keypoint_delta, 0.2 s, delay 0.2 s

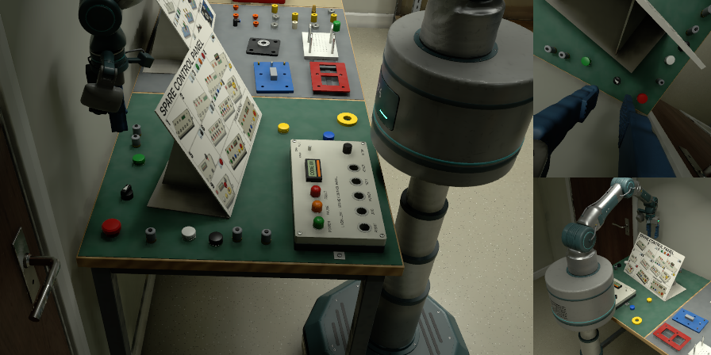R -274 698 993, 1 100 0, 23 0 -97, 38. Base. Camera 911, 3 64 77, 100 -4 0

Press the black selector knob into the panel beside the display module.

R499610500483499494512500505 B500500500
